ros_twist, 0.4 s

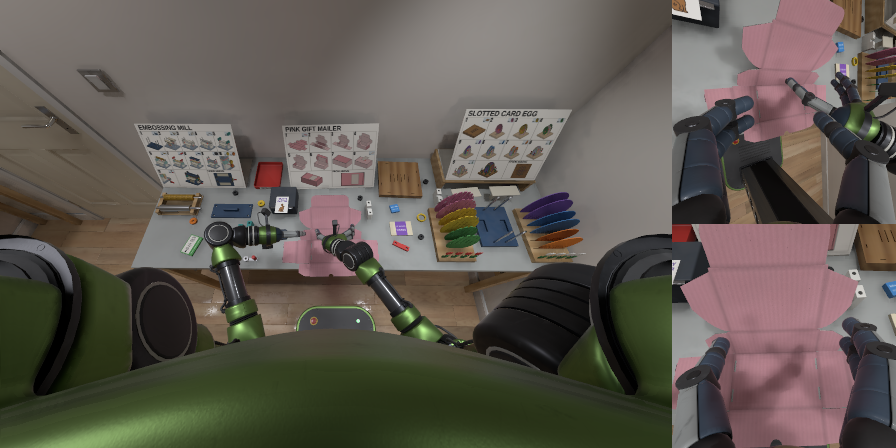R 458 4 133, 72 -1 -69, 5 -100 6, 125, tips 0 -71 146, 12 70 147, -12 70 147. L 404 154 221, 36 -50 -78, -16 -86 48, 66, tips 0 42 146, 12 -41 147, -12 -41 147. Base. Head 0 64. Camera 93 0 951, 43 0 -90, 0 -100 0

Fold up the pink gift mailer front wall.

right_twist: {linear: {x: -0.081, y: -0.068, z: -0.129}, angular: {x: 0.09, y: 0.92, z: -0.11}}
right_gripper: {position: 0.125}
right_thumb: {thumb_x: 0.000, thumb_y: 0.000, thumb_z: 0.000}
right_index: {index_x: 0.000, index_y: 0.000, index_z: 0.000}
right_middle: {middle_x: 0.000, middle_y: 0.000, middle_z: 0.000}
left_twist: {linear: {x: -0.093, y: -0.109, z: -0.169}, angular: {x: 0.24, y: 0.11, z: 0.16}}
left_gripper: {position: 0.066}
left_thumb: {thumb_x: 0.000, thumb_y: 0.000, thumb_z: 0.000}
left_index: {index_x: 0.000, index_y: 0.000, index_z: 0.000}
left_middle: {middle_x: 0.000, middle_y: 0.000, middle_z: 0.000}
cmd_vel: {linear: {x: 0.000, y: 0.000}, angular: {z: 0.000}}
head: {pan: 0.00, tilt: 0.00}
